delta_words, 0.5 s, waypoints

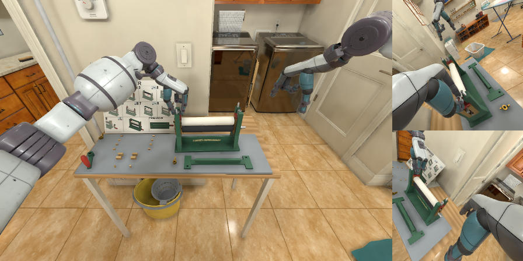R 337 271 529, -1 100 0, -43 0 90, 75, tips 22 -6 153, 22 125 154, 8 54 93. L -80 366 612, 2 100 -2, -100 2 -3, 6, tips 22 -38 153, 24 -71 156, 9 -56 78. Base. Head -4 38. Camera 590, 0 62 79, 100 0 0

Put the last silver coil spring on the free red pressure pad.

R left 69 down 89 near 18 tipnear 1 cw 11 tipleft 3 close 29t500520500i500479501m500500500 L up 11 open 8t500507500i499491499m500501502 B500500500
